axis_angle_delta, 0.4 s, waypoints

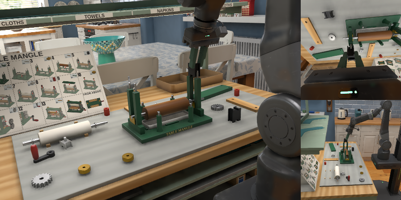R 496 -91 990, 32 0 -95, 0 100 0, 22. Base. Camera -240 480 1184, 84 -44 -32, -49 -87 -7

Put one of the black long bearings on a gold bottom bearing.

position: 0.0 0.0 -0.5; rotation: -0.36 -0.90 0.25 0.1; gripper: 1.5
base: 0.0 0.0 0.0
